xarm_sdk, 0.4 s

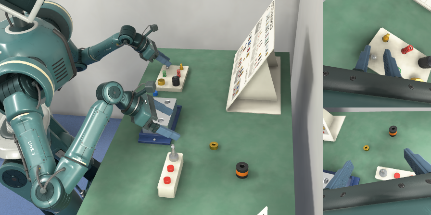R 467 -265 1035, 76 9 -64, 11 -99 0, 110. L 474 320 912, 71 10 -70, 13 -99 0, 29. Base. Camera 460 -1264 1799, -1 82 -58, 100 -4 -8
right.set_servo_cartesian([467.2, -264.8, 1035.1, -179.8, -50.3, 6.2])
right.set_gripper_position(850)
left.set_servo_cartesian([474.2, 320.5, 912.3, -179.9, -45.9, 7.5])
left.set_gripper_position(224)
base.move(0.0, 0.0, 0.0)

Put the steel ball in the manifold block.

right.set_servo_cartesian([467.2, -264.8, 1035.0, -179.8, -50.3, 6.2])
left.set_servo_cartesian([472.7, 323.4, 898.0, -180.5, -45.6, 7.9])
